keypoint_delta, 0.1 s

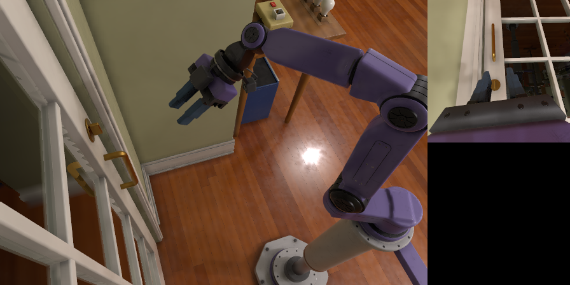R -51 539 395, -67 70 -26, 44 9 -89, 34. Camera 1770, 3 86 51, 100 -4 0

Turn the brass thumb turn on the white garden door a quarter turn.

R484521500478471493475471491
